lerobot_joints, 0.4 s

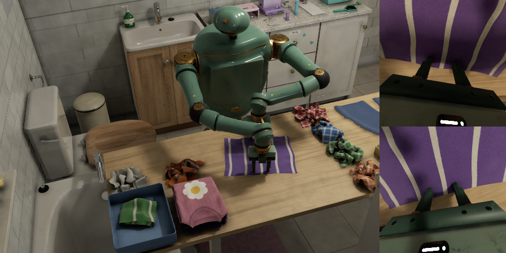R joints 87 8 -81 62 108 -107 -76, 597 -48 14, 0 0 -100, 31 95 0, 50. L joints 97 17 -103 113 108 -94 108, 392 21 14, 0 0 -100, -31 -95 0, 50. Torso joints 239. Base. Camera 1736 -584 1243, -77 16 -62, 26 96 -7
{"right_j1.pos": 86.8, "right_j2.pos": 8.4, "right_j3.pos": -80.9, "right_j4.pos": 61.6, "right_j5.pos": 107.5, "right_j6.pos": -107.3, "right_j7.pos": -75.6, "right_grip.pos": 45, "left_j1.pos": 97.5, "left_j2.pos": 16.5, "left_j3.pos": -103.2, "left_j4.pos": 112.9, "left_j5.pos": 107.9, "left_j6.pos": -93.9, "left_j7.pos": 108.1, "left_grip.pos": 45, "t1.pos": 239.0, "forward.pos": 0.0, "left.pos": 0.0, "turn_left.pos": 0.0}

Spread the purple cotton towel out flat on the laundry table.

{"right_j1.pos": 86.7, "right_j2.pos": 8.5, "right_j3.pos": -80.9, "right_j4.pos": 61.7, "right_j5.pos": 107.4, "right_j6.pos": -107.1, "right_j7.pos": -75.2, "right_grip.pos": 40, "left_j1.pos": 97.0, "left_j2.pos": 16.5, "left_j3.pos": -103.3, "left_j4.pos": 112.6, "left_j5.pos": 107.4, "left_j6.pos": -93.7, "left_j7.pos": 107.8, "left_grip.pos": 40, "t1.pos": 238.6, "forward.pos": 0.1, "left.pos": 0.0, "turn_left.pos": 0.0}
